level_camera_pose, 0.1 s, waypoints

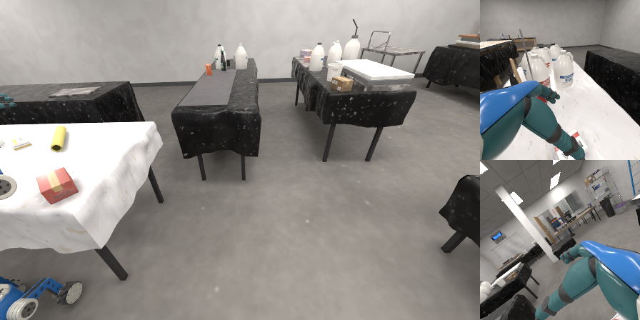R -802 187 671, 59 21 78, 80 0 -60, 96, tips 15 -12 123, 21 106 124, 4 106 125. L -1520 329 1006, -7 79 61, 99 -1 12, 96, tips 15 12 123, 21 -106 124, 4 -106 125. Base. Camera 1349, -3 58 81, 100 4 0
R300547418559521578580500440096t500500500i500500500m500500500 L120582502493579561599499512096t500500500i500500500m500500500 B500500500

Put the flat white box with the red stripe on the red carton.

R299547418559521578580500440096 L115601506489581558598500519096 B500499500
